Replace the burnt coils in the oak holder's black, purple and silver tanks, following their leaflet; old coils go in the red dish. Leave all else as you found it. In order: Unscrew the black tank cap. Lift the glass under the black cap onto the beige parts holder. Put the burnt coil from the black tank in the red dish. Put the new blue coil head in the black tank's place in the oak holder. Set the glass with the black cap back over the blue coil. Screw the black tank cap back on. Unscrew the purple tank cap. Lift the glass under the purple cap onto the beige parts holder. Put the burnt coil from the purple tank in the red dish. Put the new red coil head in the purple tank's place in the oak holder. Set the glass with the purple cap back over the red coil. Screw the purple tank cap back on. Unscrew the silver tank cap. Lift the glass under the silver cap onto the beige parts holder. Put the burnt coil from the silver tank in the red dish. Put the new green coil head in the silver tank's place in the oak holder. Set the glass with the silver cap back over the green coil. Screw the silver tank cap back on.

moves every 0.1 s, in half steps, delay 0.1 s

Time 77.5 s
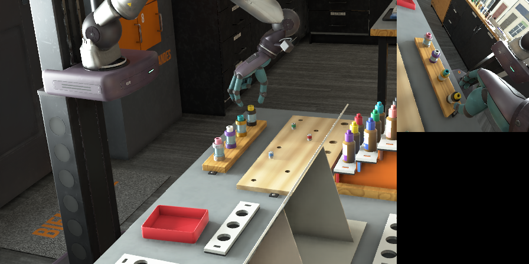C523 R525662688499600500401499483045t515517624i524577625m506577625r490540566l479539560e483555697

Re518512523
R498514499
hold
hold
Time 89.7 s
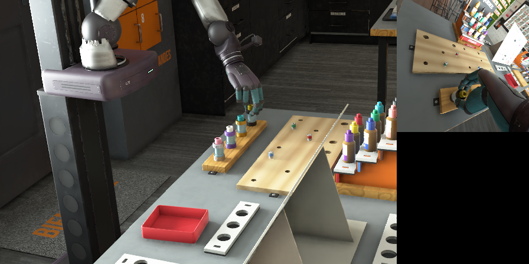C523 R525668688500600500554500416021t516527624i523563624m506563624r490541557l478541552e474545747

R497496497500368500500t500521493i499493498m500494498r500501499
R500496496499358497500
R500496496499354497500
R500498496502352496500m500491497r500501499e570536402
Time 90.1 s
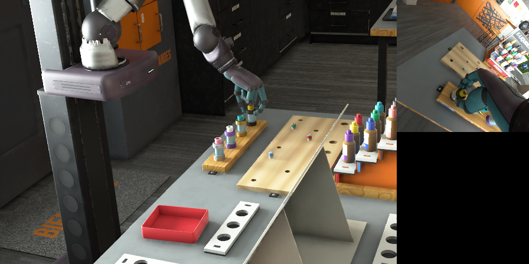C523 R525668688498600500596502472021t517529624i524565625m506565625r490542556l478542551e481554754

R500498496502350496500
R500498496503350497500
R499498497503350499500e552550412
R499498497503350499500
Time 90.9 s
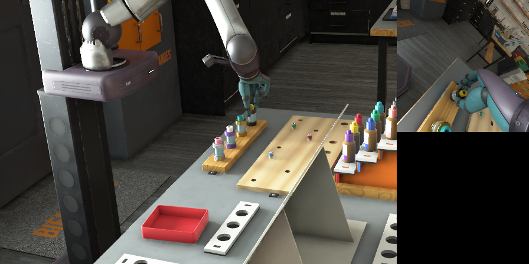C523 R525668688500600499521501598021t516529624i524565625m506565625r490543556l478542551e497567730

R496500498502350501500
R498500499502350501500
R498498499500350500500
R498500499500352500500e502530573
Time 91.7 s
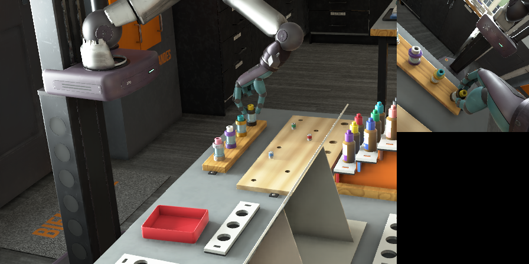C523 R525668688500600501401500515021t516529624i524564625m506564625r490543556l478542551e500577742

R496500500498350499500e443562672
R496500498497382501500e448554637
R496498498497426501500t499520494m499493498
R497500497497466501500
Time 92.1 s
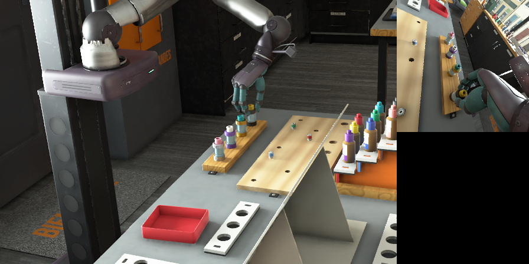C523 R525668688500600501417500444021t517528624i524564625m506564624r490543556l478542551e493584766

hold
Rt498521493m500494498
hold
R496500498499504497500t499514496i499496499m500496498
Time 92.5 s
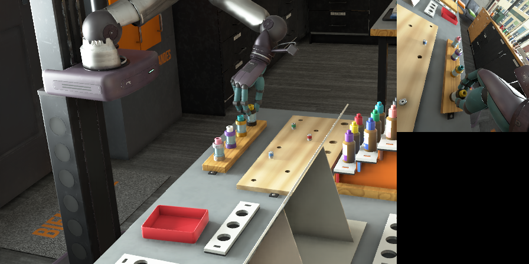C523 R525668688499600500423499437021t516528624i524564625m506564625r490543556l478542551e491586770

R496500498499512497500t500503500i500499500m500499500
R499500497499532497500t500498500i500502500m500501500
R499500497499568497500t500497500i500504500m500504500
R501500498499606497500t500495500i500507500m500507500r500500501l500500501
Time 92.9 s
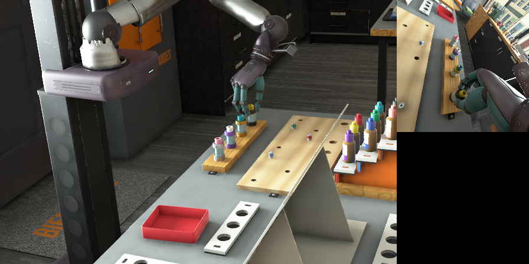C523 R525668688499600500417499444025t516525625i524565625m506565625r490543556l478542551e491586770

R501500498501630498500t500492499i500509500m500509500r500498504
R501500498500642500500t499494499r500499503l501498505e555522391
R501500498501644498500t499497500m501504500r500498506l500499503e546504387
R499500497500646500500r500499505l501498504e529462377
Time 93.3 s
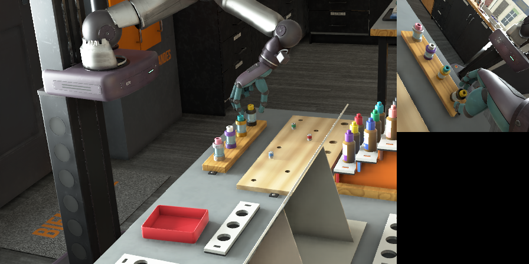C523 R525668688500600499400500507041t516518624i524575625m506574625r490541559l478540554e499589757

R499498497501646498500r500500504l501498503e513430372
R498496499503648499500r500500502l501499503e500424386
R499496502503648499500r500500502
R499498502501648498500
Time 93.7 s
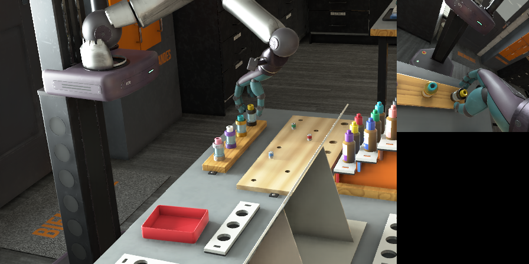C523 R525668688500600499435500576042t515518624i524575625m507575625r490540565l479539558e503582738

R500498500501648498500r500500501l500500501
R498498499501648498500
R499498497501646498500
R499498497501646498500
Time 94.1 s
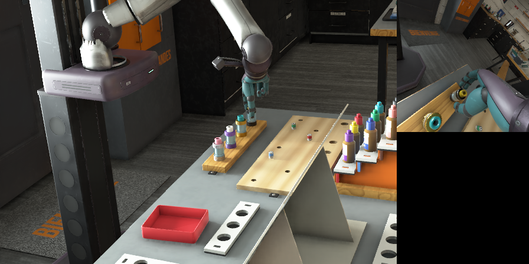C523 R525668688499600500509500600042t515518624i524575625m507575625r490540566l479539559e501575732

R500498500501646498500e470454543
R498498499501646498500
R498498499498646499500
R497498497498646499500e450462594
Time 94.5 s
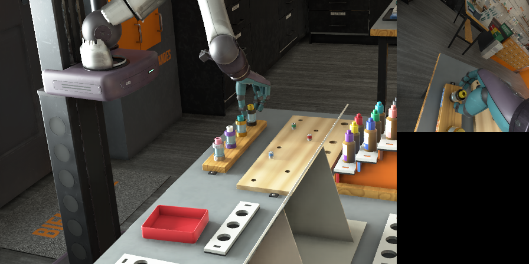C523 R526668688500600500577500564042t515518624i524575625m507575625r490540566l479539559e496567737

R497498497498646499500
R495498498498646499500e435474611
R495498498498646499500
R495496498498640499500e426466583
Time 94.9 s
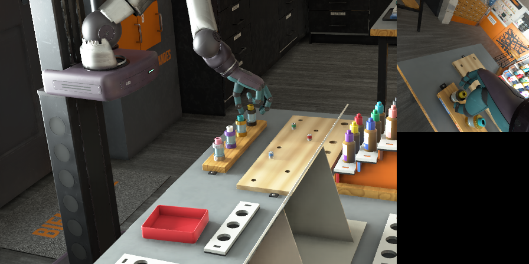C523 R526668688499600501599501490042t515518624i524575625m507575625r490540566l479539559e488561752

R495498498498622499500
R496498498498604499500
R499498497496590498500
R503494497496594498500e467412373
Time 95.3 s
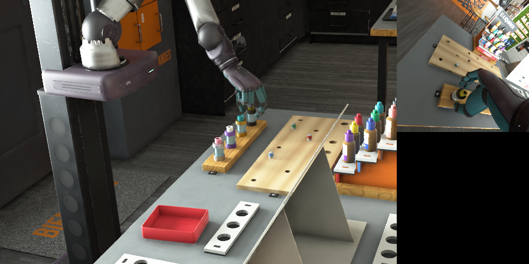C523 R525669688499600502572502431042t515518624i524575625m507575625r490540566l479539559e478554760

R505490498496608498500
R500490500497624501500
R493496506501636503500
R492500508503642503500
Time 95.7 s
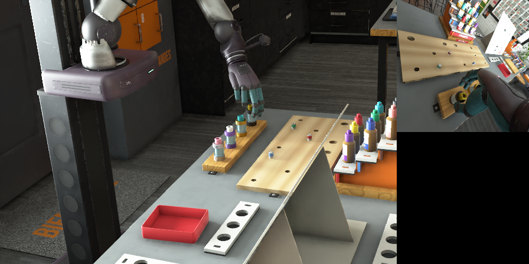C523 R526667687502600499521499402042t515518624i524575625m507575625r490540566l479539559e474543743

R494502508503644503500
R498500505504644502500
R498500504502644501500
R499500502502644501500
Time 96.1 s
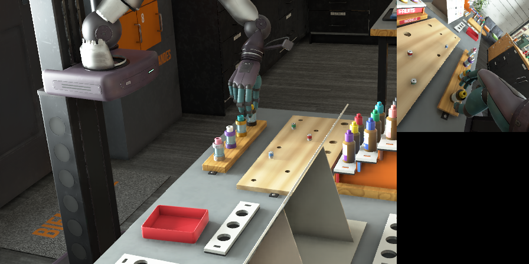C523 R525668688501600499445500416042t515518624i524575625m507575625r490540566l479539559e482549739

R498500499502644501500
R500500500502620501500
R499500497502578501500
hold
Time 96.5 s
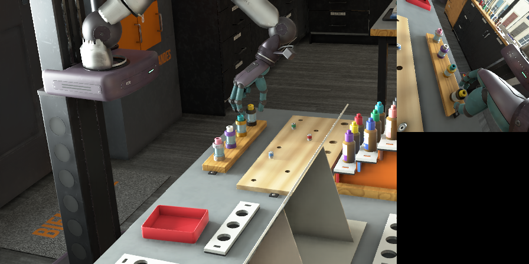C523 R525668688500600500402500479042t515518624i524575625m507575625r490540566l479539559e492560730

R499500497
hold
hold
hold
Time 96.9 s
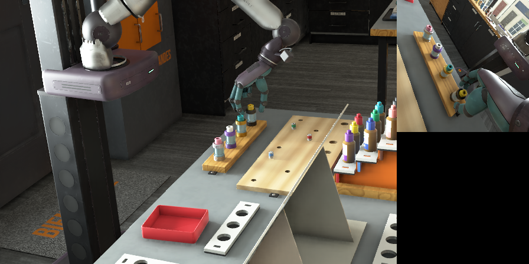C523 R525668688500600500401500484042t515518624i524575625m507575625r490540566l479539559e493561729

hold
R498498499500498500500t500512500i500489500m500489500
R498498499500494500500
R497498501500490500500t500508500i500493500m500493500
R497498501500486500500t500504499i499500500m500498499
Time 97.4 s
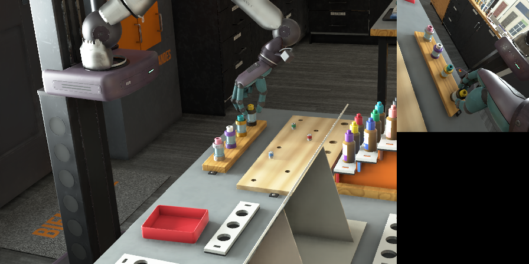C523 R525668688500600500402500483024t515527625i524566625m507567625r490540566l479539559e493561729

R497498501500470500500t501512497i499497499m499495498r500500497l500501498
R498498499500448500500t501519493i498492497m499491496l501500497
R496498498500414500500t500512496i499495498m500494497r500500497l501501497
R496498498500384500500t499514496i499493498m500492497r500500497l501501497
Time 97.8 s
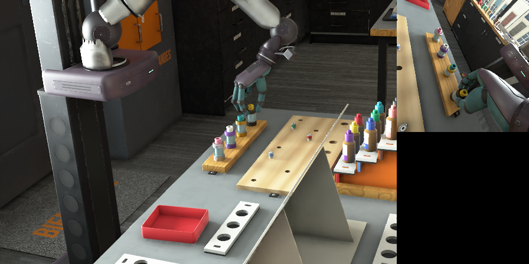C523 R526668688500600500406500465021t516530624i523565625m506566625r490540563l479539557e492559732

R497496497501364498500t499513497m500493498r500500497e442440542
R499496497500354500500i500494499r500500497l500500498
R498496499500350500500t501516495i500494499m500493498r500500497l500500498
R500498500498350499500t502520494m500492498l500500498
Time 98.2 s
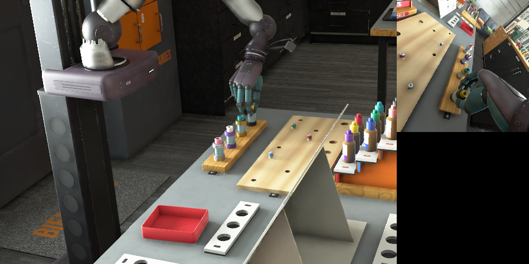C523 R525668688500600501453500412021t514528624i523563624m506565625r490540560l479540554e484551738

R498498499498350499500t502522493i499494498m500492497r500501498l500501498e442456522
R499498497498352499500
R498500499500362500500r500501499l500501499
R496500500502376501500r499501499l500501499e505544603
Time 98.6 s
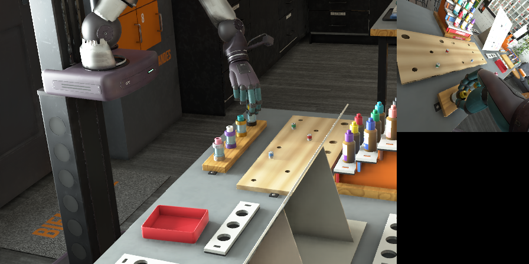C523 R525668688500600499532499405021t514527624i523562624m506563624r490541557l479541552e475544742

R496500500502380501500e527566597
R496496498501374498500
R499496497499362497500r500501499
R500496496500354496500e574550447
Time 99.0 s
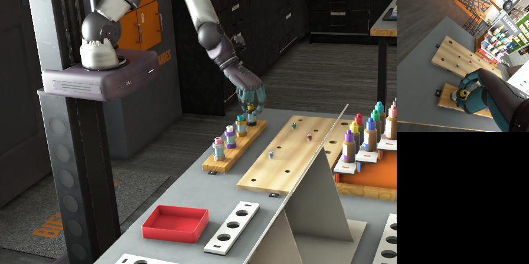C523 R525668688498600501585502447021t516529624i524564624m506565625r490542556l478542551e476550754

R500498496500352496500
R500498496502350496500
R500498496501350498500e563542399
R502496496503350499500
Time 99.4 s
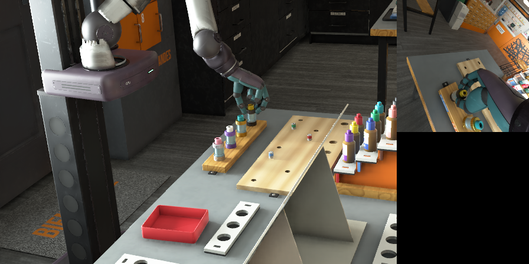C523 R525668688499600499597501525021t516529624i524564624m506565625r490543556l478542551e487557745

R502498496503350499500
R502498496503352499500e544556436
R501498498503350499500
R501498498502350501500
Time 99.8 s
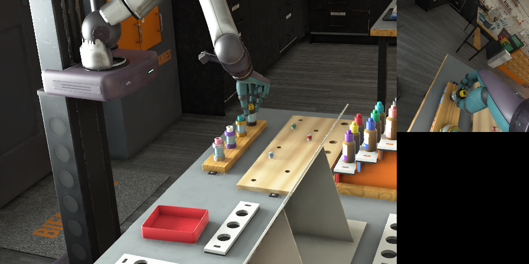C523 R525668688500600499548501588021t516529624i524564624m506565625r490543556l478542551e495564732

R501498498502350501500
R503498499502350501500t499521493
R503498499500350500500
R502498501500350500500
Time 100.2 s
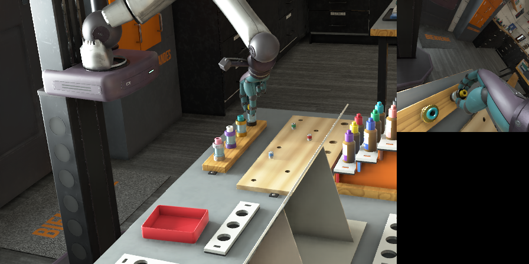C523 R525668688500600500469500595021t515529624i524564624m506565625r490543556l478542551e499571729

R500498500500350500500e506532564
R500498500500350500500
R500498500499350502500e487516597
R499500502499350502500e477522621
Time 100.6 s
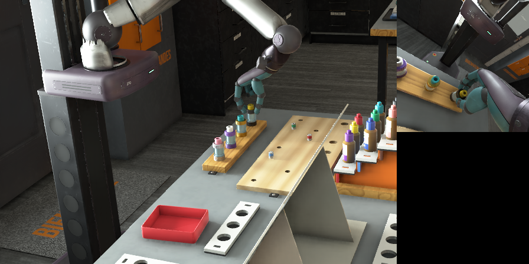C523 R525668688501600500410500543021t514529624i524564624m506565625r490543556l478542551e500576737

R499500502499348502500e466544651
R499500502500348500500e451568673
R499498502498364499500e445564657
R499498502498408499500
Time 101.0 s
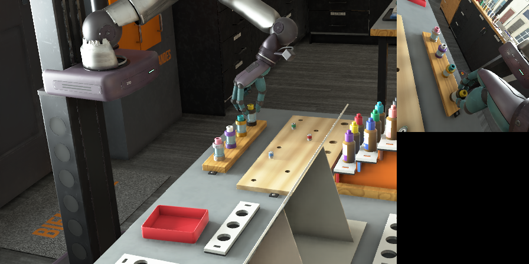C523 R525668688500600501407501464021t515529624i524564624m506564625r490543556l478542551e496580757

R500498500497450501500
hold
R498500499498494499500
hold
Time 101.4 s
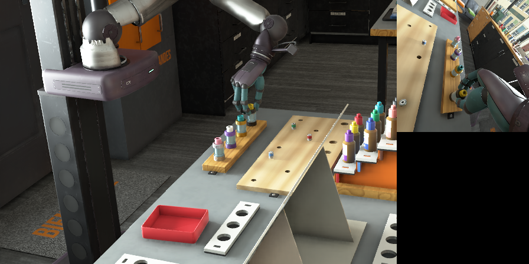C523 R525667688499600501422500437021t515529624i524564624m506564625r490543556l478542551e491585770

hold
Rt500518495m500493498
R498498499t500508498i499497499m500497499
Rt500499500i500501500m500501500
R500498500499506497500t500498500i500503500m500503500
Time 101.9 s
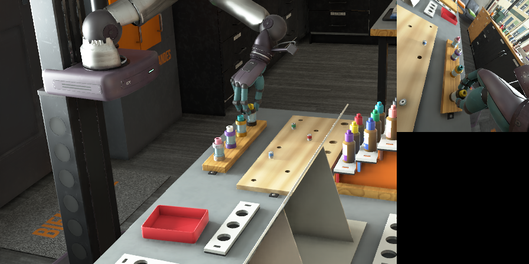C523 R525667688499600500422500437021t515528624i524564624m506564625r490543556l478542551e491585771

R501500498499534497500t499496500i500505500m500505500
R503500497499568497500t499492499i500510500m500509500r500500503l500499503
R503502497501604498500t500492500i500508501r500499504
R501502498500628500500t500496500i500504501r500497504l501498506
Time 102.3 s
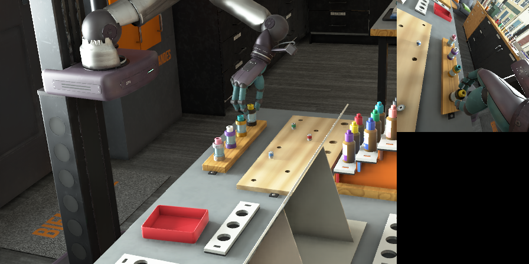C523 R525667688500600500414500448033t515523624i524571625m506570625r490542557l478541551e493586768

R499504497500644500500r500498505l500499503
R497502497500650500500r500499505l500500503e545496380
R497502497503652499500r500501503l500500502e529460371
R498500499503652499500r500500502e512432370
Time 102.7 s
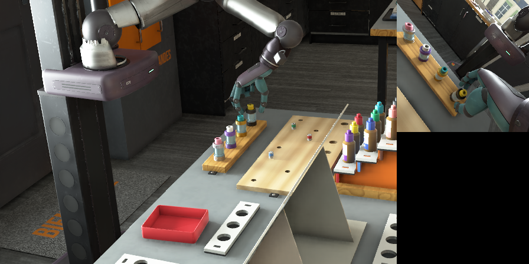C523 R525668688500600499402500518041t515518624i524575625m506575625r490540563l478540557e501589752

R500500500503652499500r500500502l501500501e499428388
R499502502503654499500l501500501
R500504500501654498500
R500506500501654498500l500499501
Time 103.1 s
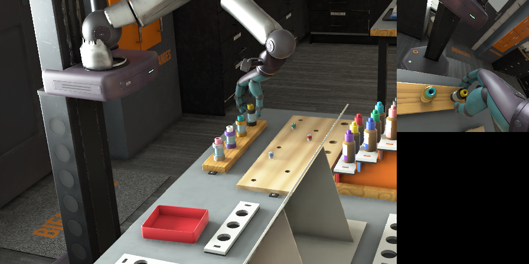C523 R525668688500600499446500584041t515518624i524575625m506575625r490540566l479540559e502580735

R501508498501654498500
R501508498501654498500
R499508497501648498500e476460529
R498508499501638498500
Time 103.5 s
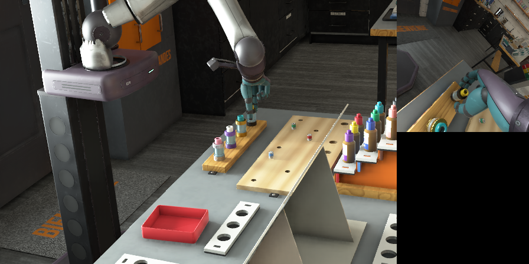C523 R525670688500600500526500597041t515518624i524575625m506575625r490540566l478539560e500572732

R496508498500624500500
R496506498498608499500
R495504498498588499500
R495502498498570499500e480484546
